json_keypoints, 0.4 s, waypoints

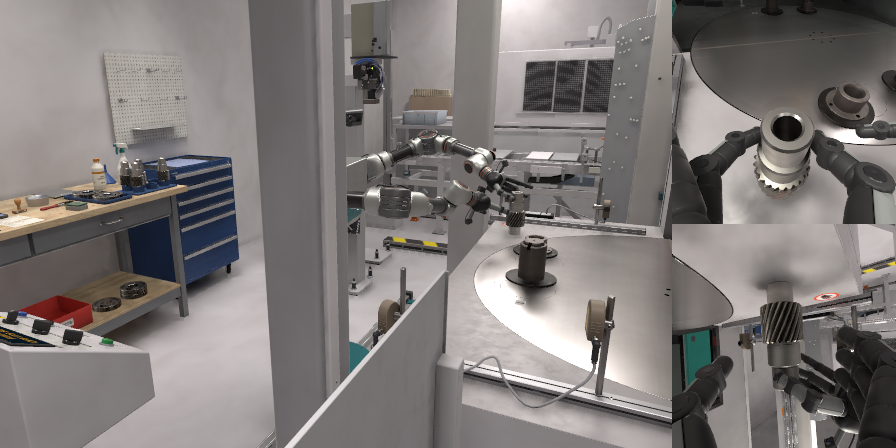R 698 103 117, 55 73 -41, -80 60 0, 100, tips 0 -60 145, 23 58 147, 0 58 147, -23 58 147. L 764 191 155, 78 -42 -45, -47 -88 0, 40, tips 0 31 145, 23 -101 130, 0 -26 146, -23 -101 130. Base. Camera 880 -1906 608, -38 88 -27, 92 39 -2
{"right": {"points": [632.5, 15.1, 165.9, 746.5, 66.3, 116.9, 650.4, 138.8, 116.9], "thumb": [0.0, -59.9, 145.1], "index": [23.0, 58.2, 146.5], "middle": [0.0, 58.2, 146.5], "ring": [-23.0, 58.2, 146.5]}, "left": {"points": [669.6, 241.5, 209.1, 749.7, 164.6, 154.6, 777.9, 217.3, 154.5], "thumb": [0.0, 31.4, 144.6], "index": [23.0, -101.3, 130.4], "middle": [0.0, -26.1, 146.4], "ring": [-23.0, -101.2, 130.2]}, "base": [0.0, 0.0, 0.000]}

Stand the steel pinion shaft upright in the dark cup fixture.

{"right": {"points": [642.4, 28.2, 157.4, 756.6, 79.2, 108.6, 660.6, 151.9, 108.5], "thumb": [0.0, -60.0, 145.1], "index": [23.0, 58.6, 146.5], "middle": [0.0, 58.6, 146.5], "ring": [-23.0, 58.6, 146.5]}, "left": {"points": [668.9, 241.0, 209.3, 752.9, 171.1, 154.9, 773.8, 210.7, 154.7], "thumb": [0.0, 6.9, 136.6], "index": [23.0, -91.3, 138.8], "middle": [0.0, 8.3, 131.4], "ring": [-23.0, -90.5, 138.7]}}
